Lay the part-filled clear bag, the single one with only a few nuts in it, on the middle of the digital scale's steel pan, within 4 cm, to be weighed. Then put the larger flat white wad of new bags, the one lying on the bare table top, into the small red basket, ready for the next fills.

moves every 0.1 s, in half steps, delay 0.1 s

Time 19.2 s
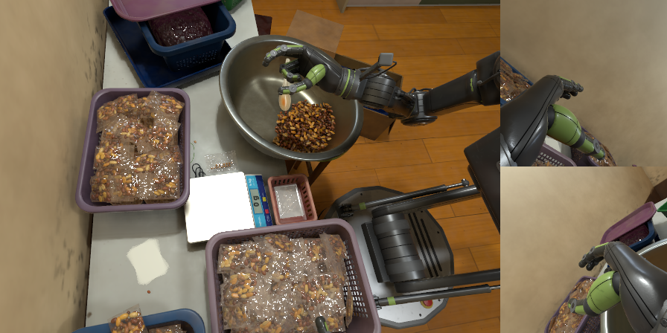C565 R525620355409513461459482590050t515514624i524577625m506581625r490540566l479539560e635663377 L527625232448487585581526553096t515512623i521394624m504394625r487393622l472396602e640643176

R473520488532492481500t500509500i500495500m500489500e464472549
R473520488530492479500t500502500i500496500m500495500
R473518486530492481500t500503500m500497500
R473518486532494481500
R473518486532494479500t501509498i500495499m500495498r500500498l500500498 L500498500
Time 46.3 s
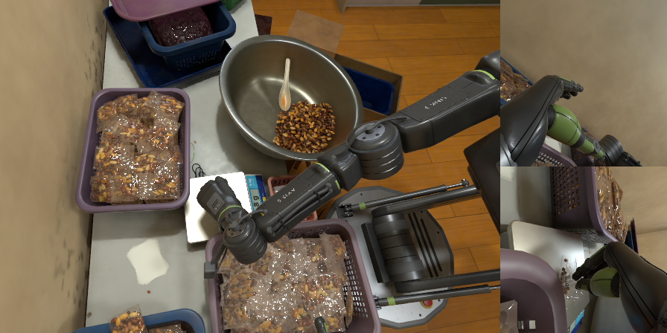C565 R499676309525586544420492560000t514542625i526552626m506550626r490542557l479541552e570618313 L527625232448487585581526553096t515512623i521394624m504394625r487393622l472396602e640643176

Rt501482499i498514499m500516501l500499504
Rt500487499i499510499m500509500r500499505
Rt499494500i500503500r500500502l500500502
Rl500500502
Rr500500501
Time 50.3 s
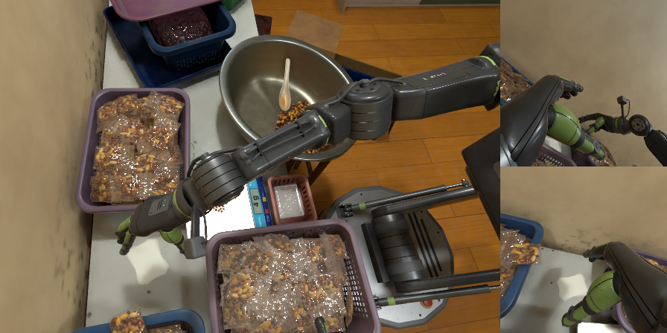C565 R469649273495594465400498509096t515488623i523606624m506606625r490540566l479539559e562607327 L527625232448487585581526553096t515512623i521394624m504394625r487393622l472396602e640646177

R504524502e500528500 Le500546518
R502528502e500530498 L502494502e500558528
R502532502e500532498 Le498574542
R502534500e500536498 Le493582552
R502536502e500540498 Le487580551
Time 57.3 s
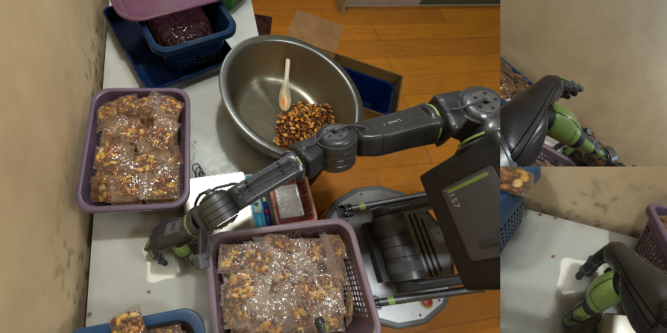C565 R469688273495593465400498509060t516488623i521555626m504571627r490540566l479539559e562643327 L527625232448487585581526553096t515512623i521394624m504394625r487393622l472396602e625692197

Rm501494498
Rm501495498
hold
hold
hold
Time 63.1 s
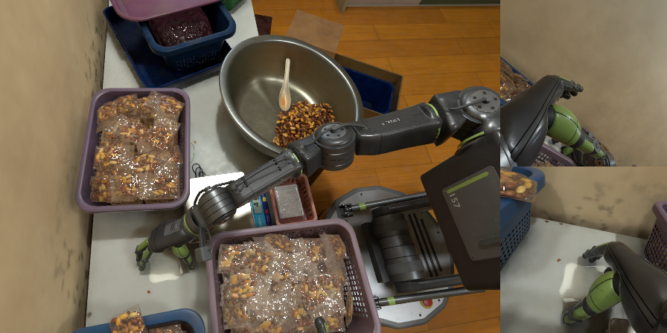C565 R468689270493589455400495505096t515492624i524602625m506603625r490540566l479539559e562644329 L527625232448487585581526553096t515512623i521394624m504394625r487393622l472396602e625692197

Rm500494500
Rt500505500i500496500m500494501
Rt500506500i500495500m500494500
Rt500507500i500495500m500494500
Ri500496500
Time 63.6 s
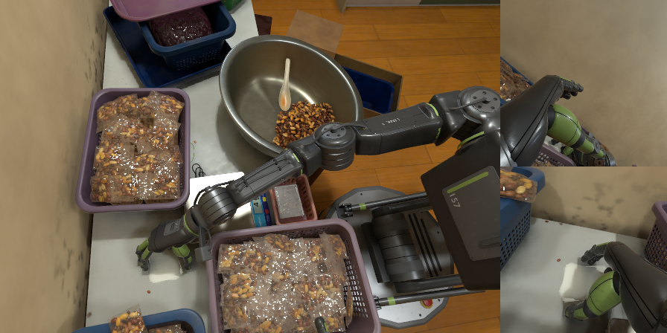C565 R468689270493589455400495505078t515501624i523592625m506595625r490540566l479539559e562644329 L527625232448487585581526553096t515512623i521394624m504394625r487393622l472396602e625692197

Rt499506500i500495500m500495500
Rt499506500i500495500m500494500
Rt500506500i500495500
Rt500506500i500495500m500495500
Rt500505500i500495500m500495500
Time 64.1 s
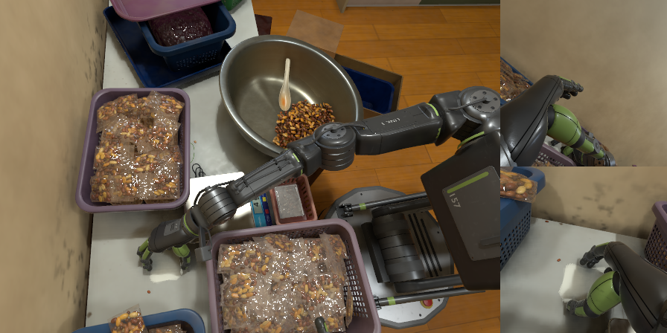C565 R468689270494589455400495505063t515509624i523585625m507589625r490540566l479539559e562644329 L527625232448487585581526553096t515512623i521394624m504394625r487393622l472396602e625692197

Rt500505500i500495500m500495500
Rt500504500i500495500m500495500
Rt500504500i500495500m499495500
Rt500504500i500495500
Ri500495500m499495500
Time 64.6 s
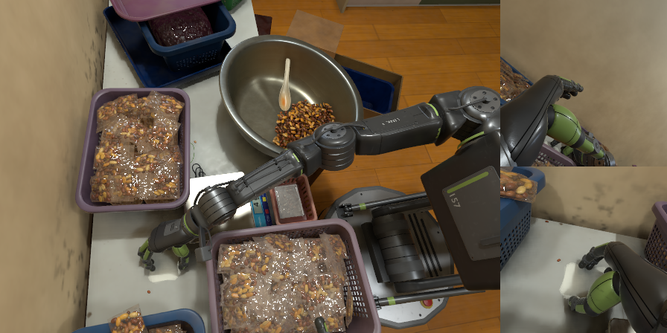C565 R468689270493589455400495505052t516514624i523577625m507585625r490540566l479539559e562644329 L527625232448487585581526553096t515512623i521394624m504394625r487393622l472396602e625692197

Rt499504500i500495500
Ri500495500m500495500
Rt500499500i500495500m500500501
Rt500498500i500495500
Ri500495500m500501500
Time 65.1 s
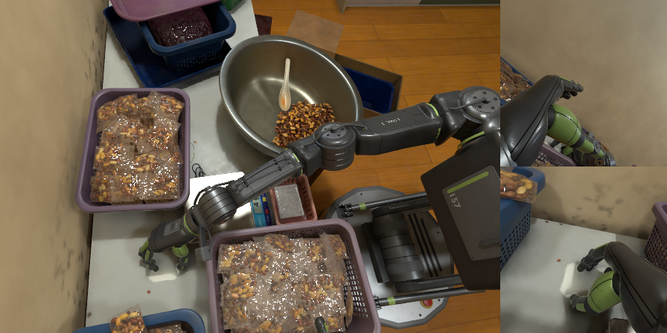C565 R468689270493589455400495505046t515516624i523569625m507583625r490540566l479539559e562644329 L527625232448487585581526553096t515512623i521394624m504394625r487393622l472396602e625692197

Ri500495500
Ri500495500
Ri500495500
Ri500495500
Ri500495500
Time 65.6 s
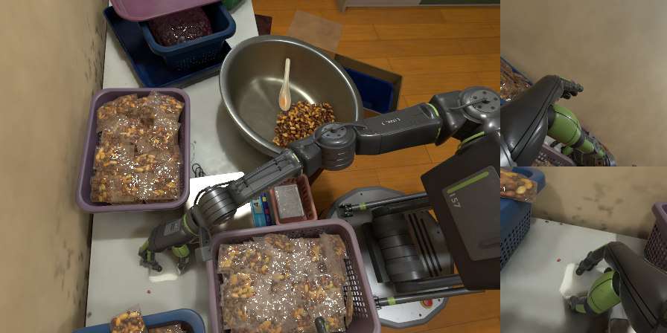C565 R468689270493589455400495505043t515514624i523562626m507583625r490540566l479539559e562644329 L527625232448487585581526553096t515512623i521394624m504394625r487393622l472396602e625692197

Ri500494500
Ri500494500
Ri500494499
Ri500494499
Ri500495499
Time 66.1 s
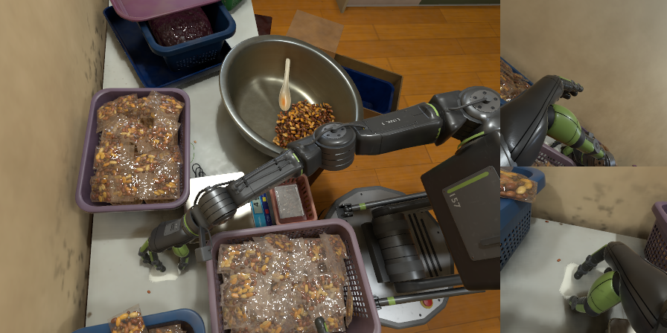C565 R468689270493589455400495505039t515514624i524553625m507583625r490540566l479539559e562644329 L527625232448487585581526553096t515512623i521394624m504394625r487393622l472396602e625692197

Ri500496500
Ri500497500
Rt500503500i499500500m500499500
Rt500511499i499498499m499496500r500500499l500500499
Rt501517498i498495498m499492500r500500497l500500497
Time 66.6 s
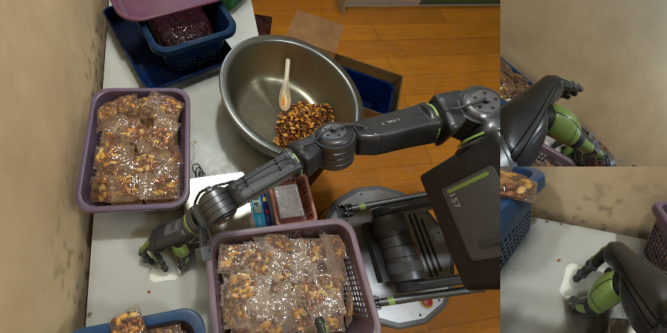C565 R468689270493589455400495505035t515515624i523547625m507583625r490540566l479539559e562644329 L527625232448487585581526553096t515512623i521394624m504394625r487393622l472396602e625692197

Rt501520497i499495498m499490499
Rt501516496i499496498m500489498r500500497
Rt500511497m500490498r500500497l501501498
Rt500509498i500498499m500492499l501501498
Rt501510498m500494499r500500497l501501498
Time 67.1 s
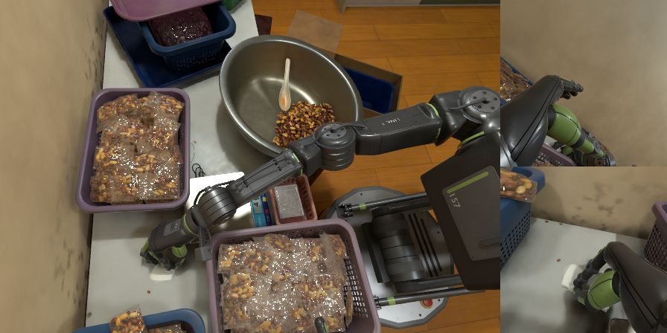C565 R468689270493589455400495505010t515532622i521541622m506573624r490540562l479540556e562644329 L527625232448487585581526553096t515512623i521394624m504394625r487393622l472396602e625692197

Rm500495499r500500497l500500498
Rt501511497m500495499l500500498
Rt501508498i499499499m500496500r500501497l500500498
Rt501503500i500501501m500499501l500501498
Rt501501500m500501501
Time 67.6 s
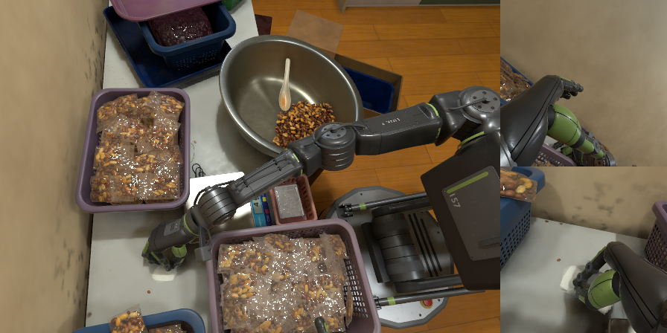C565 R468689270494589455400495505006t515533623i522542622m507568623r490540558l479540553e562644329 L527625232448487585581526553096t515512623i521394624m504394625r487393622l472396602e625692197

Rt501504499m500499500r499501499
Rt501507499i500499500l500501499
Rt501509498i499498499m499497500r499501499
Rt501510497m499496499r500501499
Rt501511497i498495498m499495499
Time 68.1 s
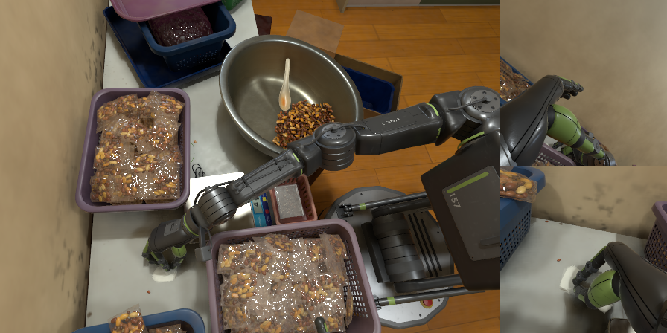C565 R468689270494589455400495505006t516535623i523544623m506568624r490542556l478542551e562644329 L527625232448487585581526553096t515512623i521394624m504394625r487393622l472396602e625692197

Rt501511497
Rt501510497
Rm500496499r500501500
Rt501510496
hold
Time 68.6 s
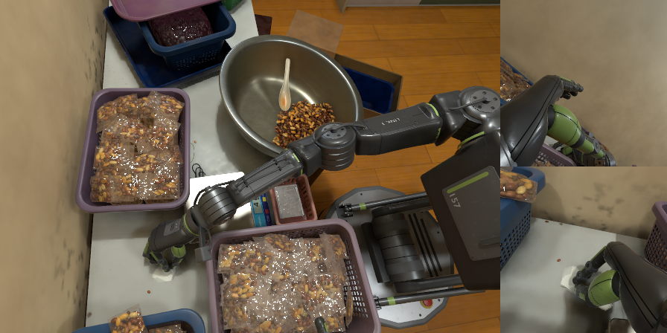C565 R468689270494589455400495505003t515537623i523545624m506565623r490543556l478542551e562644329 L527625232448487585581526553096t515512623i521394624m504394625r487393622l472396602e625692197

hold
hold
hold
hold
hold
hold
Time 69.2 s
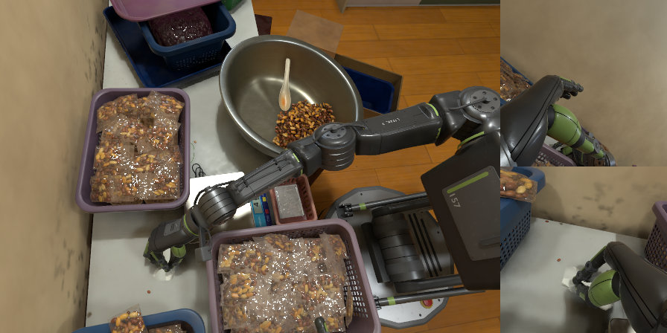C565 R468689270494589455400495505001t515538622i523545624m506563623r490543556l478542551e562644329 L527625232448487585581526553096t515512623i521394624m504394625r487393622l472396602e625692197

hold
Rt501503500i498497499m500501501
Rt501498501i499499499m500503501
Rm500502501
Rt502502500i499498499
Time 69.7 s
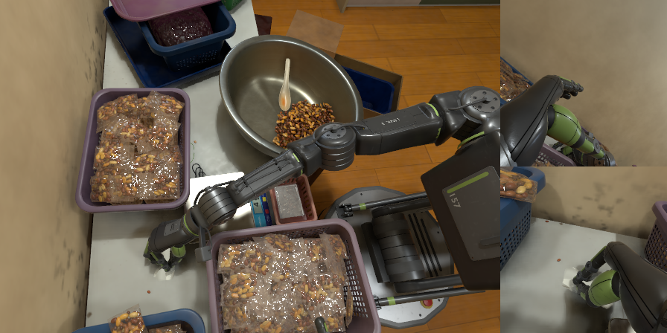C565 R468689270494589455400495505002t513538622i522544623m506564623r490543556l478542551e562644329 L527625232448487585581526553096t515512623i521394624m504394625r487393622l472396602e625692197

Rt503505499i499498499m500499500
Rt503507498i499497499m500498500
Rt503508497i499496498m500497499
Rt504509497m500497499
Rt503508497i498495498
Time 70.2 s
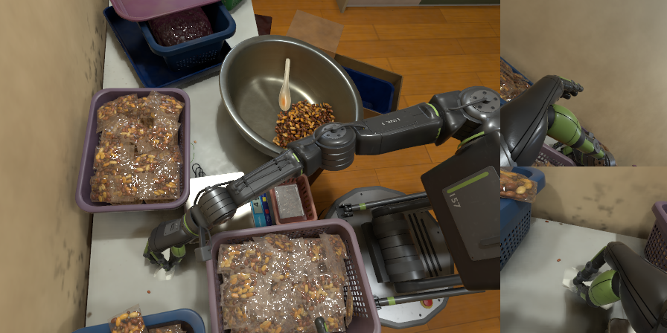C565 R468689270494589455400495505000t513540622i523544623m506563623r490543556l478542551e562644329 L527625232448487585581526553096t515512623i521394624m504394625r487393622l472396602e625692197

R502496500t503503499i499497499m500500501
R502492502t502497501i499499499m500503501e500492498 Le506496501
R502484502e498486500 L502498502
R502478500l500500501e500480498 L502500502e514486497
R502476500e500478496 Le516482495
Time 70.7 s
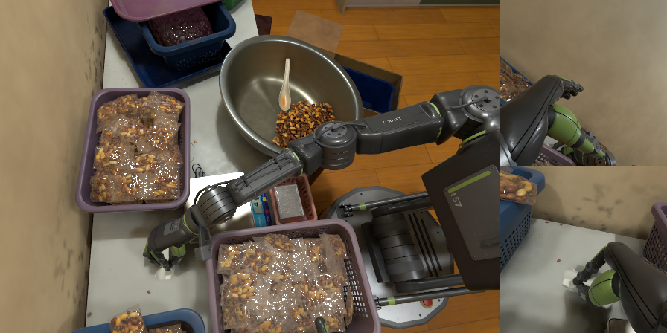C565 R468687270494589455400495505002t512537622i522543623m506566624r490543556l478542551e562642329 L527625232448487585581526553096t515512623i521394624m504394625r487393622l472396602e627690197

R502470500500500500500e500472496 Le518476496
R502466502e500468498 Le521472494
R502462502e500464498 Le523468492
R502458502e500460498 Le525464490
R502456502t504503499i501500500m500499500e500458498 Le525460488
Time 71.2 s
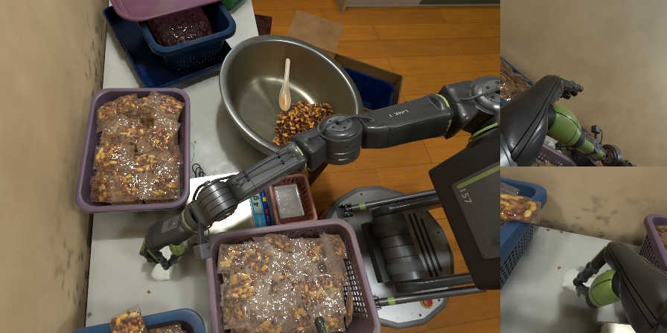C565 R468680270494589455400495505002t512537622i522542623m506566624r490543556l478542551e562635329 L527625232448487585581526553096t515512623i521394624m504394625r487393622l472396602e631685196

R502454502t503498502i502504502m500500501r500498505l501498504e500458500 Le525456484
R502514502t503500502m500498501r500497510l501497508e503502488 L502496502e502494498
Ri501507502m500497501e500532496 L502496502e481532510
Rt502504501m500496501 Le479536512
Rt501505500m500495500
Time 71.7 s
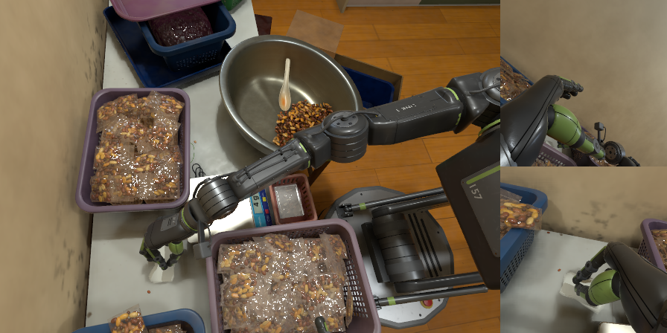C565 R468678270494589455400496505004t514536624i523546624m506564625r490540565l479539558e562632328 L527626232448487585581525553096t515512623i521394624m504394625r487393622l472396602e634681195

Rt501505500m500495500
Rt501503500i501505501m500496499
R502500500t501491502i503519504m499491493
Rt500475503i501537505m499483475
Rt501460500i495549500m500486460
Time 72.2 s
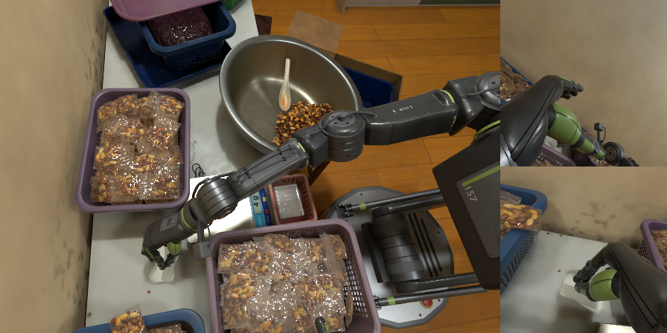C565 R468677270494589455400495505004t515535626i524555627m505553621r490540566l479539559e562633329 L527625232448487585581526553096t515512623i521394624m504394625r487393622l472396602e632682195

Rt501458496i493538497m501495461
Rt501471495i495522496m501500476
Ri495515496
Rm500501496
Rm500501498
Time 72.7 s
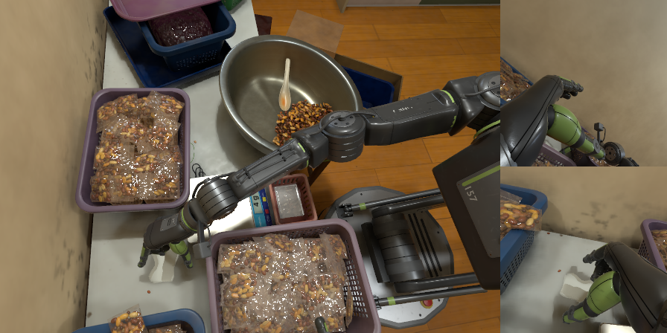C565 R468677270494589455400495505067t515489623i517600626m506542576r490540566l479539559e562633329 L527625232448487585581526553096t515512623i521394624m504394625r487393622l472396602e632682195

hold
hold
hold
R502502502
R502510502e500514498 L502496502e490514503
R502520500e500524498 Le481524506
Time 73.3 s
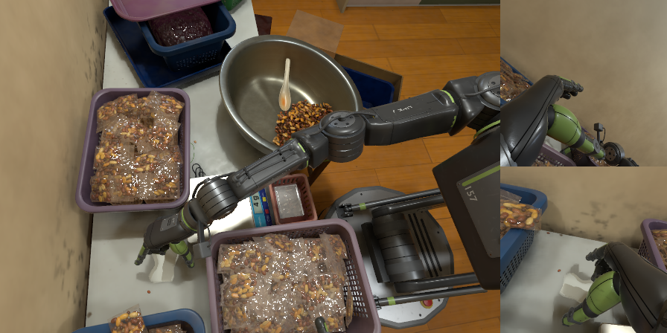C565 R468678270494589455400495505070t515488623i515604624m506543575r490540566l479539559e562633329 L527625232448487585581526553096t515512623i521394624m504394625r487393622l472396602e632682195

R502528500e500530500 Le477530508
R502526502e500530500 Le477526506
R502526502e500530500 Le480524504
R502520502e500522498 L502498502e484518503
R502510502e500512498 Le492512501
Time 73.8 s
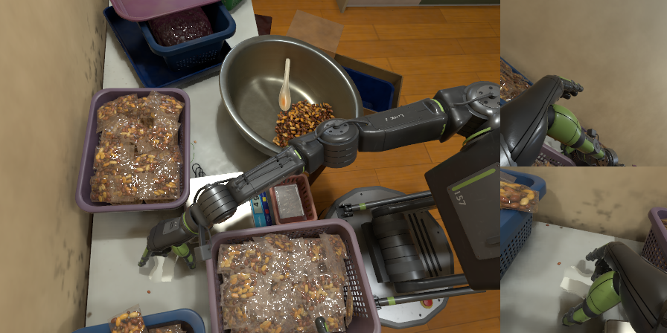C565 R468686270494589455400496505070t515488623i515604624m506543575r490540566l479539559e562640329 L527625232448487585581526553096t515512623i521394624m504394625r487393622l472396602e627689197

hold
hold
hold
R502498500
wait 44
R502498502502502498500
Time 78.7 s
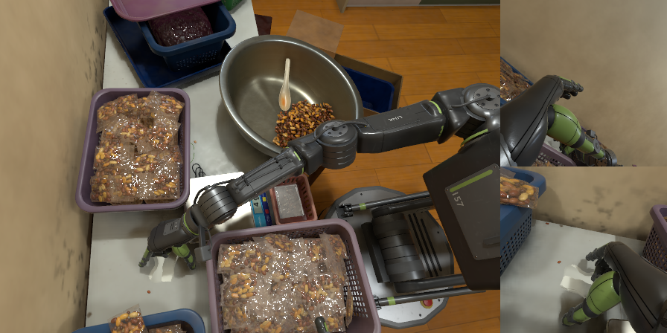C565 R468687270494589455400495505070t515488623i515604624m506543575r490540566l479539559e562642329 L527625232448487585581526553096t515512623i521394624m504394625r487393622l472396602e626690197

R504500504504506496500
R505500507505510494500
R505500508505510494500
R503502506505506494500
R504506504
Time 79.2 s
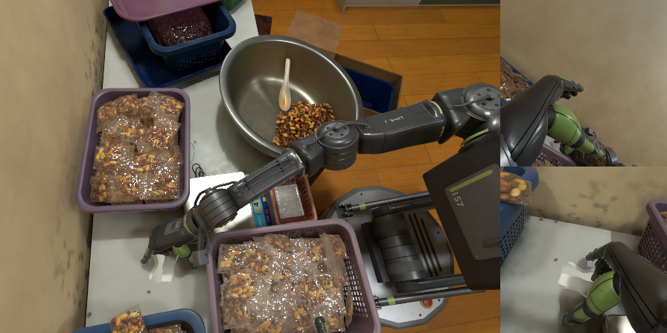C565 R469688271495591459401500511070t515488623i515604624m506543575r490540566l479539559e562640326 L527625232448487585581526553096t515512623i521394624m504394625r487393622l472396602e626690197

R504508500
R502508502
R502508500
R502508500e500496498
R502508502
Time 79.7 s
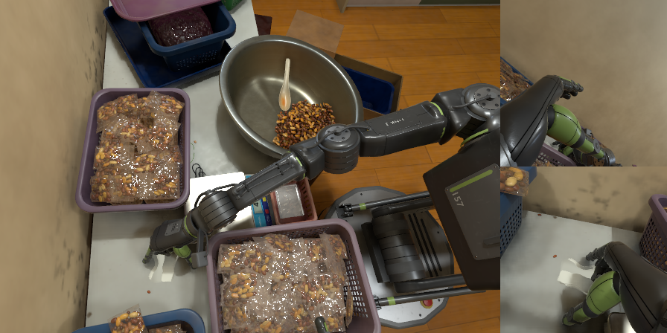C565 R469690271496591459401500511071t515488623i515604624m506543575r490540566l479539559e562641325 L527625232448487585581526553096t515512623i521394624m504394625r487393622l472396602e626690197

R502498502
Ri500502499
Rt499500500
R502498502i500503499
hold
hold
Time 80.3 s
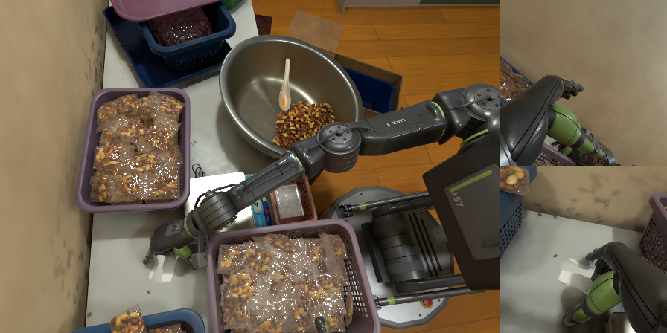C565 R469690271495591459401500511072t515487623i516605624m506543575r490540566l479539559e562640326 L527625232448487585581526553096t515512623i521394624m504394625r487393622l472396602e626691197

R502496502i500502499
R500494502
R500494502
Ri500501499
hold
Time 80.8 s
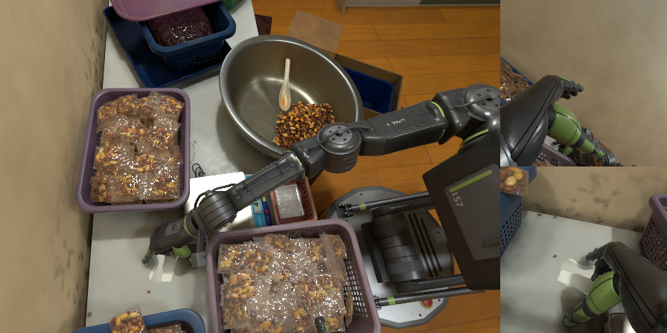C565 R469690271496591459401500511071t515488623i516604624m506543575r490540566l479539559e562640326 L527625232448487585581526553096t515512623i521394624m504394625r487393622l472396602e626691197

Ri500502499
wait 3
Rt500511502i499496501
hold
Rt500509501i500497500
Rt500505500i500500499
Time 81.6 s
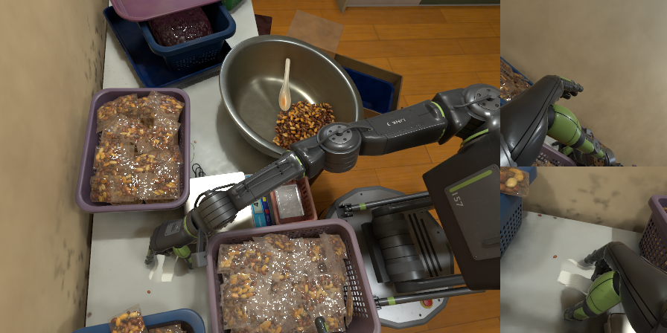C565 R469690271496591459401500511058t515497624i515596627m506543575r490540566l479539559e562640326 L527625232448487585581526553096t515512623i521394624m504394625r487393622l472396602e626691197

Rt500505500
Rt500506500i500504499
Rt499506500i500508498
Rt499506500
Rt499506500
Rt499506500
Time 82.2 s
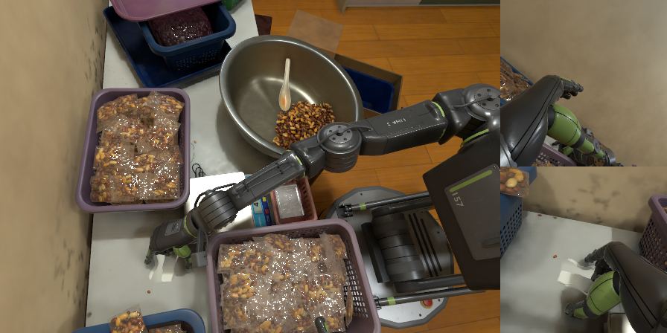C565 R469690271496591459401501511055t516503624i515601625m506543575r490540566l479539559e562640326 L527625232448487585581526553096t515512623i521394624m504394625r487393622l472396602e626691197

Rt499506500
Rt499506500
Rt499506500
Rt499506500
Rt499503501i500498501
Rt499511500i500489503m500500498r500500498l500500499
Rt499519498i500480503m500500497r500500497l501500497
Rt500522497i501478503m500500497r500500497
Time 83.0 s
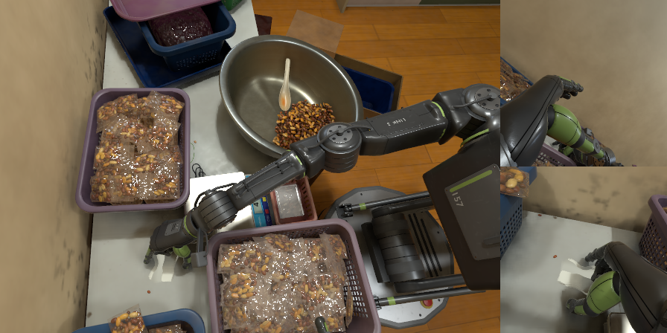C565 R469689271496591459401501511043t517512625i515596627m506543574r490540565l479539559e562640326 L527625232448487585581526553096t515512623i521394624m504394625r487393622l472396602e626691197

Rt500517497i501483500m500500497r500500497l501501497
Rt500511498i500489498m500500497r500500497l501501497
Rt500518497i501473491m500500497r500500497
Rt501529494i502471489m500500497r500500497l500500498
Ri502479492m500500497r500501497l500500498
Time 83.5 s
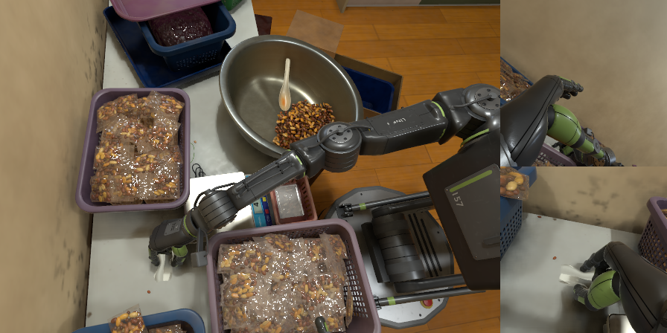C565 R469689271495591459401500511000t516539621i516561625m506543569r490540560l479540554e562640326 L527625232448487585581526553096t515512623i521394624m504394625r487393622l472396602e626691197

Rt501516496i501492497m500500497l500500498
Rt502515494i502487495m500500497r500501498l500501498
Rm500500497r500501498
Rt502515494i502485495m500501498
Rr499501499l500501499
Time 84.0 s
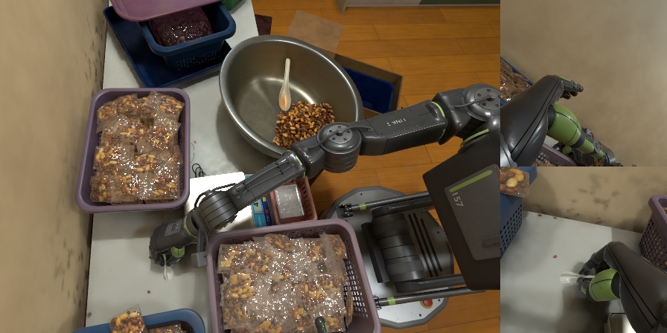C565 R469690271496591459401500511000t515547622i517563624m506544564r490542557l479541551e562640326 L527625232448487585581526553096t515512623i521394624m504394625r487393622l472396602e626691197

Rm500501499r499501499
hold
Rt503515493i502484494r500501499
hold
hold
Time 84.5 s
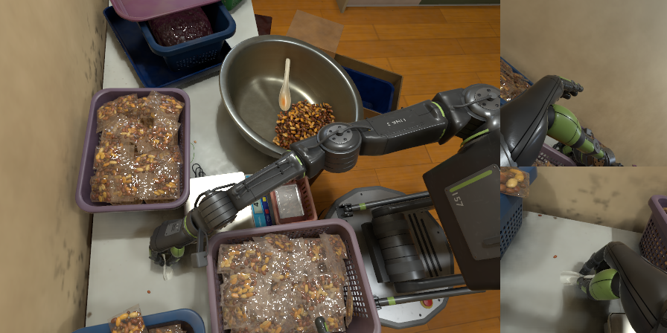C565 R469689271496591459401500511000t515548622i517563625m506545563r490543556l478542551e562640326 L527625232448487585581526553096t515512623i521394624m504394625r487393622l472396602e626691197

hold
Rt502515493
hold
hold
hold
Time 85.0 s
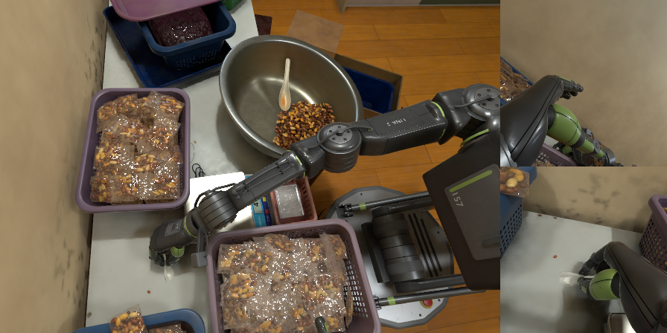C565 R469690271496591459401500511000t514548622i517563624m506545563r490543556l478542551e562640326 L527625232448487585581526553096t515512623i521394624m504394625r487393622l472396602e626691197

hold
hold
hold
Ri501483494
hold
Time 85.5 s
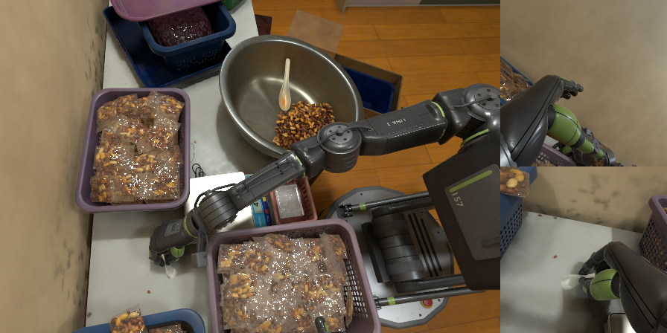C565 R469689271496591459401500511000t512549621i517564625m506545563r490543556l478542551e562640325 L527625232448487585581526553096t515512623i521394624m504394625r487393622l472396602e626691197

hold
hold
hold
hold
hold
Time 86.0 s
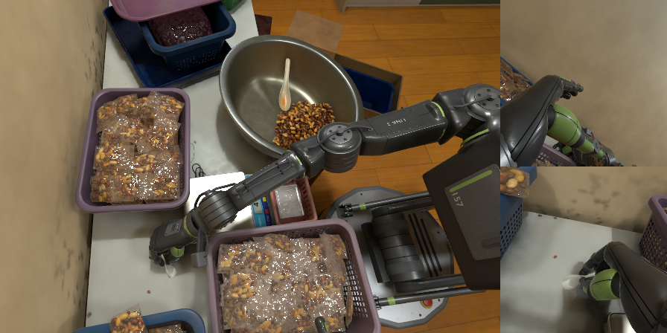C565 R469689271496591459401500511000t512549621i517564625m506545563r490543556l478542551e562640326 L527625232448487585581526553096t515512623i521394624m504394625r487393622l472396602e626691197

hold
hold
hold
hold
hold
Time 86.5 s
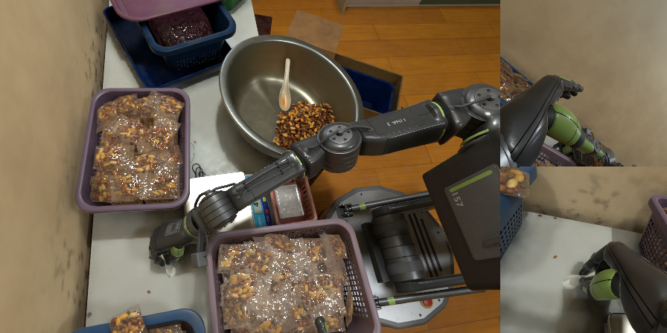C565 R469689271496591459401500511000t511549621i517563624m506545563r490543556l478542551e562640326 L527625232448487585581526553096t515512623i521394624m504394625r487393622l472396602e626691197

hold
hold
hold
hold
hold
